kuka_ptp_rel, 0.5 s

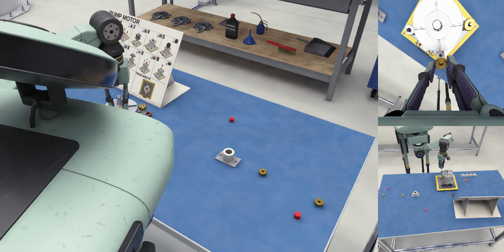R joints -84 110 60 115 58 107 -63, 567 128 203, 1 0 -100, 38 -92 0, 24. Torso joints 617. Base. Camera -195 -334 796, 76 24 -61, 30 -95 0

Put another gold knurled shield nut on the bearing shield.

PTP_REL {A1 -0.38, A2 -0.83, A3 0.82, A4 1.14, A5 0.89, A6 -0.76, A7 -0.01}
GRIP(11.9)
